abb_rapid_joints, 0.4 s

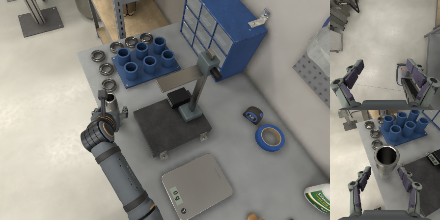R joints -3 29 108 4 -65 35, 553 -390 143, 64 -29 -71, -40 -92 1, 75. L joints 19 122 130 105 -71 -139, 425 345 467, 41 15 -90, 8 -99 -13, 106. Torso joints 879. Camera 171 -359 839, 39 -26 -88, -44 -89 6
T_ROB_R: MoveAbsJ [-3.0,28.6,108.1,4.4,-65.3,35.2], vmax, fine, tool0;
T_ROB_R: g_MoveTo 75.0;
T_ROB_L: MoveAbsJ [19.1,122.2,130.4,104.9,-70.8,-139.3], vmax, fine, tool0;
T_ROB_L: g_MoveTo 106.0;
Set_torso [879.2];

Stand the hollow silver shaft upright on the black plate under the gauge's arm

T_ROB_R: MoveAbsJ [-1.4,26.9,103.8,3.8,-62.1,33.8], vmax, fine, tool0;
T_ROB_L: MoveAbsJ [19.2,121.9,130.4,104.8,-71.1,-139.2], vmax, fine, tool0;
